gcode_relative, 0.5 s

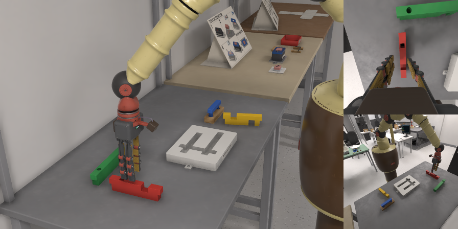R 651 318 95, 0 0 -100, 2 -100 0, 43. Base. Camera 36 1302 811, 39 -82 -42, -91 -42 -3

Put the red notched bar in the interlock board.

G91 G1 X0.5 Y-6.5 Z-4.9 A-0.1 B-0.1 C0.2 S43.3
